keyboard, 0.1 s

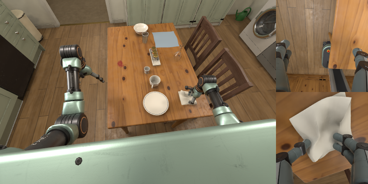R 391 780 364, 1 100 2, 30 -2 95, 46, tips 0 -32 146, 12 31 147, -12 31 147. L -296 605 393, 0 100 0, 99 0 12, 126, tips 0 75 145, 12 -74 147, -12 -74 147. Camera 1555, 0 88 47, 100 0 0

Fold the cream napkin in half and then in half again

-
